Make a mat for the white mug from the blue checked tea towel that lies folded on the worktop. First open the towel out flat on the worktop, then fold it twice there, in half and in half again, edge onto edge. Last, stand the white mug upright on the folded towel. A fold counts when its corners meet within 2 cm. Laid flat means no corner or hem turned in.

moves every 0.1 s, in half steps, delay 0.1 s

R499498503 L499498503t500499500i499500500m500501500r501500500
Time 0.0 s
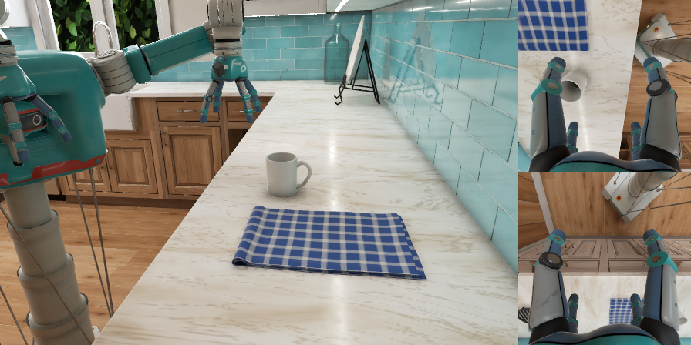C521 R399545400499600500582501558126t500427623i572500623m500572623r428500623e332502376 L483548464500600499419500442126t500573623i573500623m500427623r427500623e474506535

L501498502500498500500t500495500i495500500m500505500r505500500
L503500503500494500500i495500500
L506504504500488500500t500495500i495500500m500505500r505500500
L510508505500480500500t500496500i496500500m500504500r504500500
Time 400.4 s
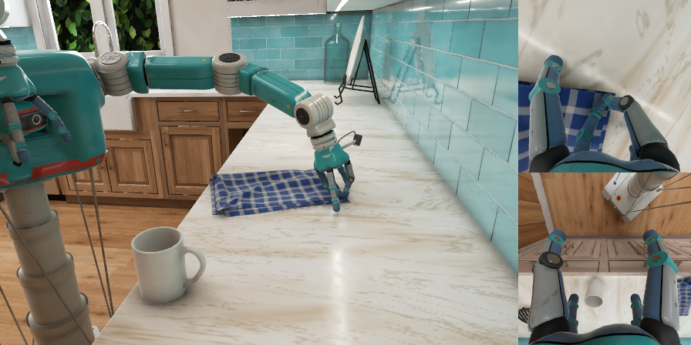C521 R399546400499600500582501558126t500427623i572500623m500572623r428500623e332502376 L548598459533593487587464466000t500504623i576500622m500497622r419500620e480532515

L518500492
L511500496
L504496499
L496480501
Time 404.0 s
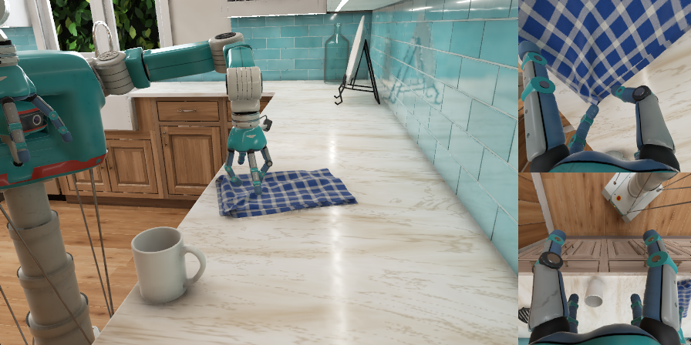C521 R399546400499600500582501558126t500427623i572500623m500572623r428500623e332502376 L490583448501600500596499526030t500522623i595500610m500478623r404500609e479518519

L471510489501480502500
L484504495501490502500
L494500500
hold
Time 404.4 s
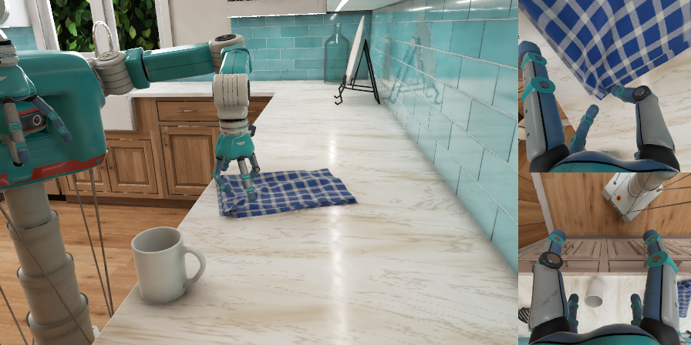C521 R399546400499600500582501558126t500427623i572500623m500572623r428500623e332502376 L485586446500600501592500538030t500522623i595500610m500478623r404500609e479519516

hold
L496504499497494499500t500501500m500499500
L490512497497486499500
L485518494500480500500
L483522493500476500500
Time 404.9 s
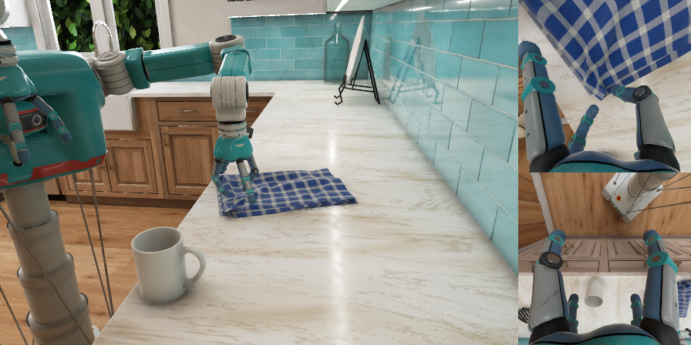C521 R399546400499600500582501558126t500427623i572500623m500572623r428500623e332502376 L484587445500600500590500543031t500522623i595500610m500478623r404500609e479520516

L485524494500480500500
L490522497498486501500
L494520500498492501500
L496520501
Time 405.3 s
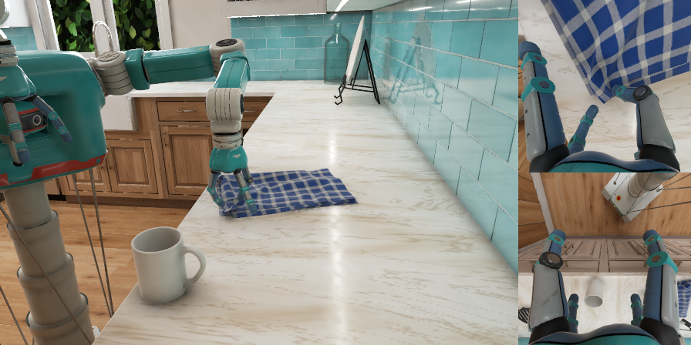C521 R399546400499600500582501558126t500427623i572500623m500572623r428500623e332502376 L481593444500600500583500556032t500523623i595500610m500477623r404500609e479523514

L498520501
L498516501
L499508503
hold
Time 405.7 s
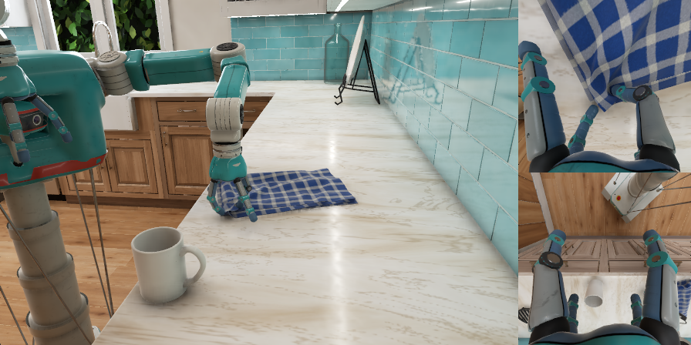C521 R399546400499600500582501558126t500427623i572500623m500572623r428500623e332502376 L481598444500600499582501557032t500523623i595500610m500477623r404500609e480525514

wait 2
Lt500495500m500505500
hold
Lt500495500m500505500
Lt500495500m500505500
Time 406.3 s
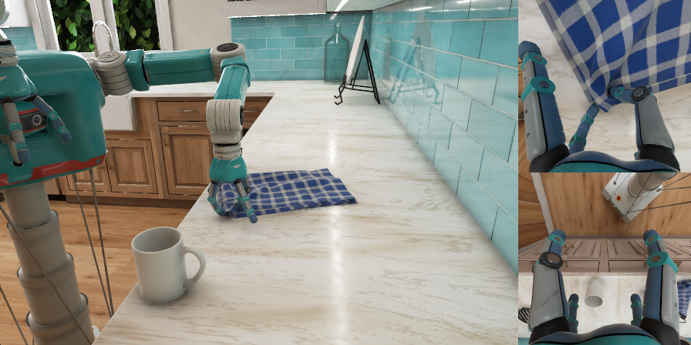C521 R399546400499600500582501558126t500427623i572500623m500572623r428500623e332502376 L481598444500600499582501557026t500519623i595500610m500480623r404500609e480525514

L500498500t500495500m500505500
Lt500495500m500506500
Lt500494500m500506500
Lt500494499m500506499
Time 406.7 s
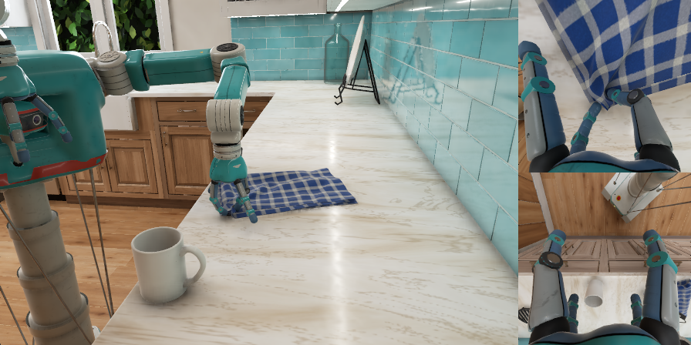C521 R399546400499600500582501558126t500427623i572500623m500572623r428500623e332502376 L481598444500600499582501557016t500514624i595500610m500485624r404500609e480525514

Lt500494499m500507499
Lt500494499m500507499
Lt500495500
Lt500495500m500507499
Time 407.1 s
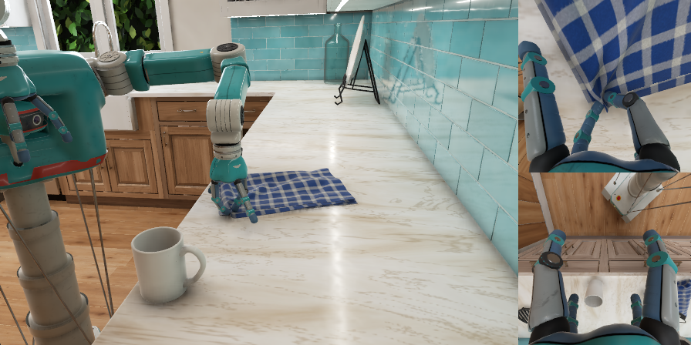C521 R399546400499600500582501558126t500427623i572500623m500572623r428500623e332502376 L481598444500600499582501557005t500508623i595500610m500490624r404500609e480525514

Lt500498499m500509500
Lt500497498m500508499
Lt500486493i499500500m500519488r501500501
Lt500477486i497500502m500530476r503500503
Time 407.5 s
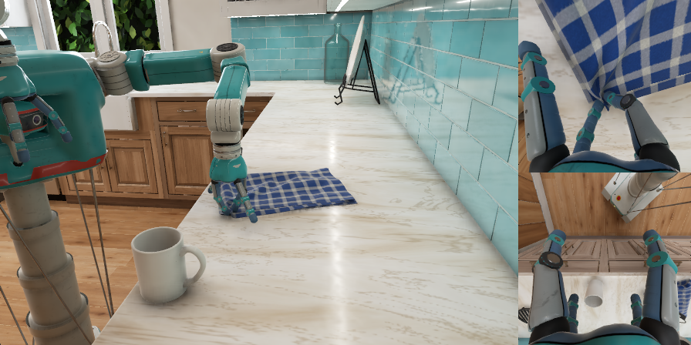C521 R399546400499600500582501558126t500427623i572500623m500572623r428500623e332502376 L481598444500600499582501557003t500508625i595500610m500491627r404500609e480525514

Lt500472481i495500504m500536467r506500505
Li495500504r507500505
Li496500503m500537468r506500504
Lr505500504
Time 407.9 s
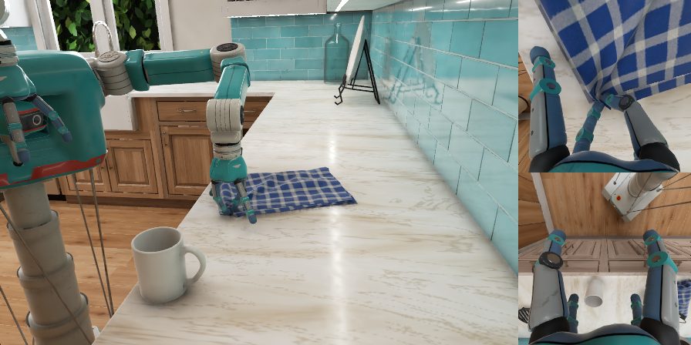C521 R399546400499600500582501558126t500427623i572500623m500572623r428500623e332502376 L481598444500600499582501557001t500505624i588500615m500491626r409500613e480525514

Li498500501r506500504
hold
hold
L498496505499508498500r503500502
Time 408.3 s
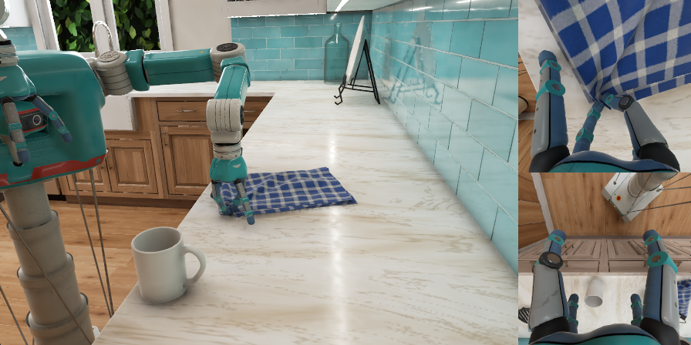C521 R399546400499600500582501558126t500427623i572500623m500572623r428500623e332502376 L481598444500600499582501557001t500505624i582500619m500491626r417500618e480525514

L494492508499518498500i503500498r504500502
L492490509500528500500
L491490510500534500500r502500501e499490504
L489496510500534500500r502500501
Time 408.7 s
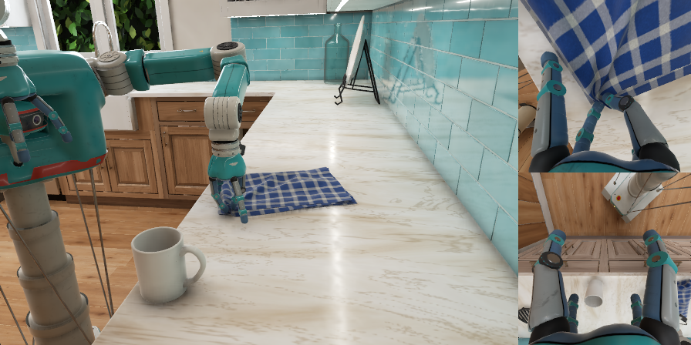C521 R399546400499600500582501558126t500427623i572500623m500572623r428500623e332502376 L480597445500600499590500543000t500505624i582500620m500491626r421500621e480524515

L489500510500534500500
L491500510500528500500
L492500507500520500500
Lr501500500
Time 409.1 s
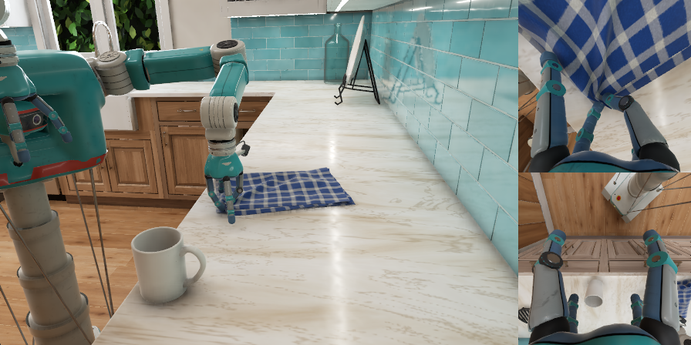C521 R399546400499600500582501558126t500427623i572500623m500572623r428500623e332502376 L478597447500600500597500523000t500505624i582500619m500491626r422500621e480523517

L498498501
Lr501500500
Lr502500501
Lt500476482i504500498r501500500
Lt500482487i506500496m500529477r496500498
L496498501t500493495m500515490r487500493
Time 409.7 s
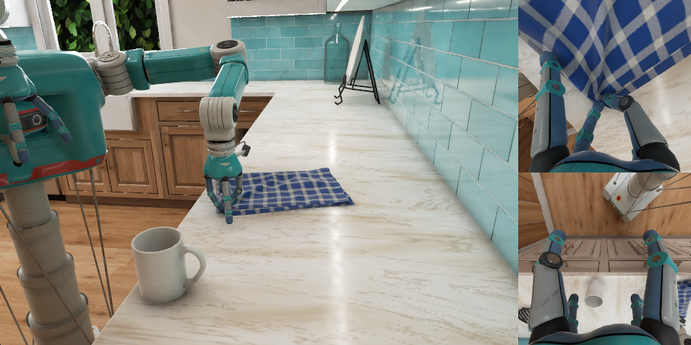C521 R399546400499600500582501558126t500427623i572500623m500572623r428500623e332502376 L478597447500600500598500519000t500505624i583500619m500491626r424500622e480523517

L494498500t500506499i508500494m500498497r486500492
L494498500t500503500m500501498r489500493
L494496500t500510500m500494498r490500493
L494496500t500507500i504500497m500495499r492500494
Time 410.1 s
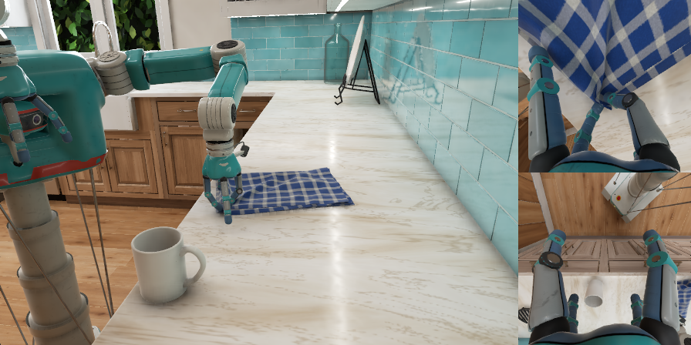C521 R399546400499600500582501558126t500427623i572500623m500572623r428500623e332502376 L477597447500600500598500519003t500507623i590500614m500491624r413500616e480523517

L492496501t500511499i503500497m500491499
L492498501t500504500i503500497m500495500
Lt500503501i503500497m500495501
L496498499i502500498
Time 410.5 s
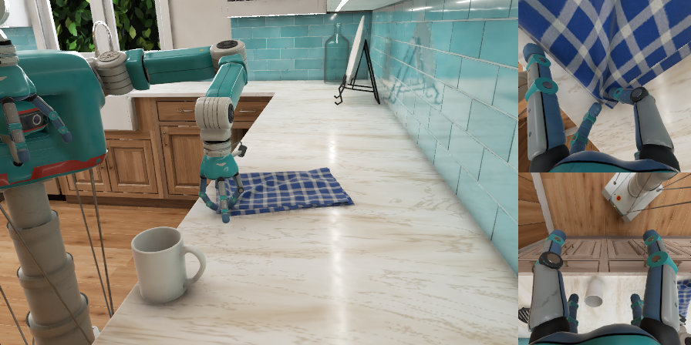C521 R399546400499600500582501558126t500427623i572500623m500572623r428500623e332502376 L476597447500600500598500519021t500518623i592500612m500484622r404500609e480523516

L488496502
L482496502i502500498
L480498503i502500498
L479500501
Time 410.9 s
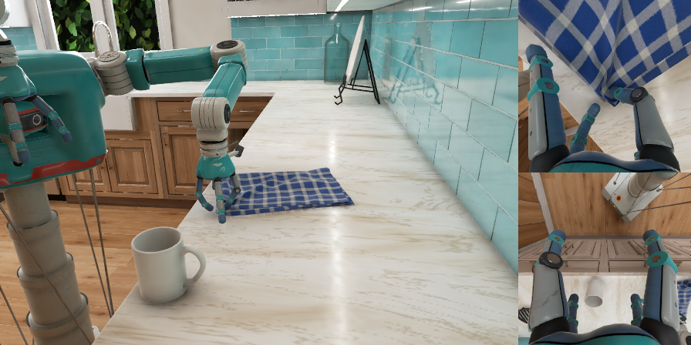C521 R399546400499600500582501558126t500427623i572500623m500572623r428500623e332502376 L473597447500600500598500519024t500519624i591500613m500481623r404500609e480523516

L487504500
L494508502t500500499i504500497
hold
hold
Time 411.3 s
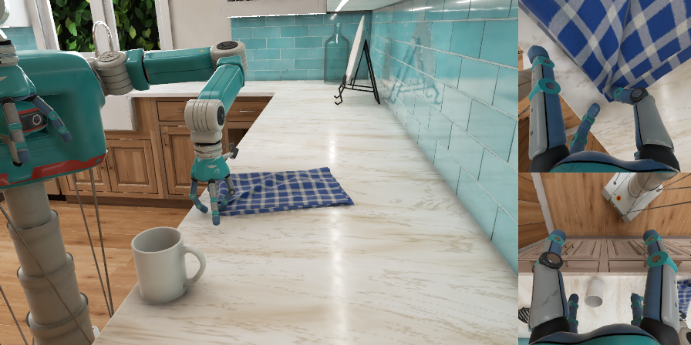C521 R399546400499600500582501558126t500427623i572500623m500572623r428500623e332502376 L471598447501600499598499519024t500519623i590500614m500481623r404500609e480524516

Li503500497
L498498501i503500497
L498486501i503500497
L501474502t500503501m500497500
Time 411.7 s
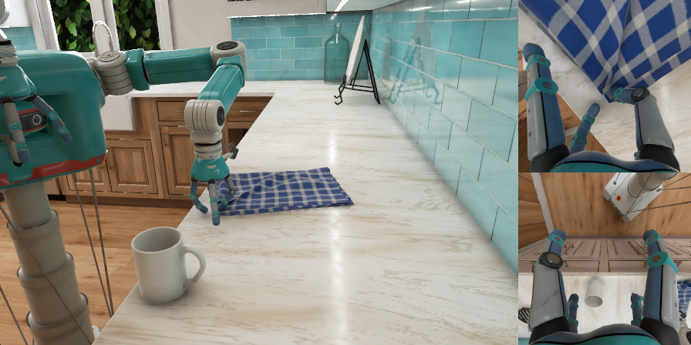C521 R399546400499600500582501558126t500427623i572500623m500572623r428500623e332502376 L471598447501600500598500519024t500519623i593500611m500481623r404500609e480524516

L510466503500498500500
L518462504500494500500
L534460507500490500500t500501500
L545458508500486500500
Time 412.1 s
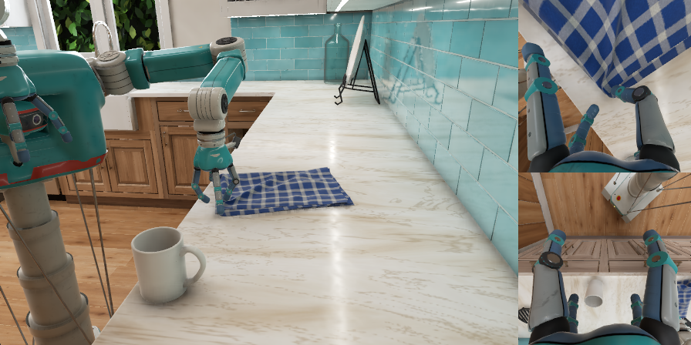C521 R399546400499600500582501558126t500427623i572500623m500572623r428500623e332502376 L473592447501600500598500521029t500522623i593500611m500479623r404500609e479521517

L542462507500486500500
L529474505500490500500
L514486504
hold
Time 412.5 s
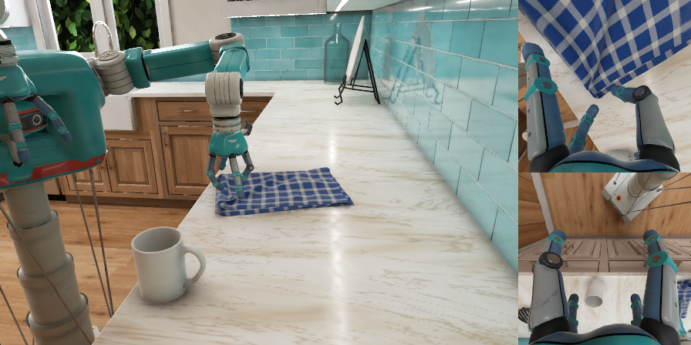C521 R399546400499600500582501558126t500427623i572500623m500572623r428500623e332502376 L481585448500600500595500530030t500522623i593500611m500478623r404500609e479518520

hold
hold
L510496505500508500500
L524494509500516500500
L540492512500524500500
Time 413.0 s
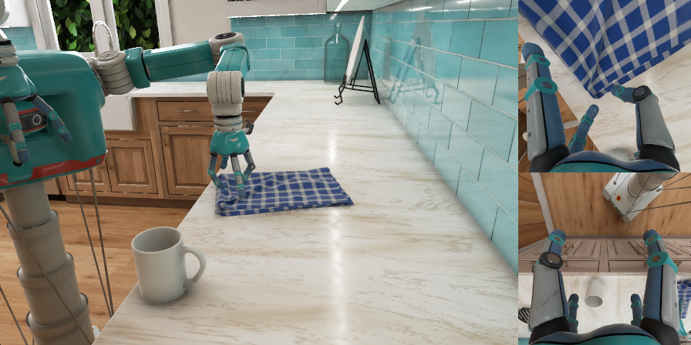C521 R399546400499600500582501558126t500427623i572500623m500572623r428500623e332502376 L483584449500600500596500528030t500522623i593500611m500478623r404500609e479518520

L549490513500530500500
L552488516500532500500
L555488517500534500500
L555490517500534500500
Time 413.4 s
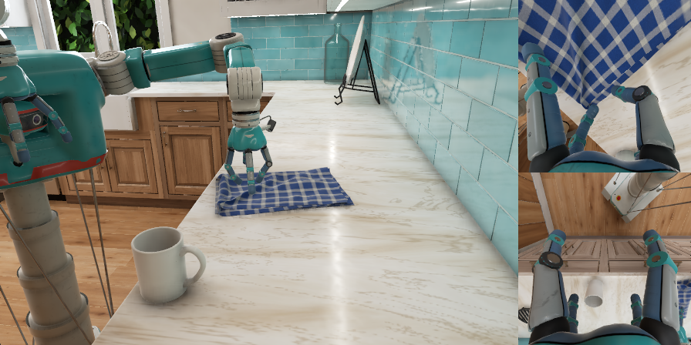C521 R399546400499600500582501558126t500427623i572500623m500572623r428500623e332502376 L493583451500600500600500507030t500522623i593500611m500478623r404500609e479518522

L554492515500534500500
L553492514500534500500
L553494514499534498500e501500491
L553496514499536498500e501500489
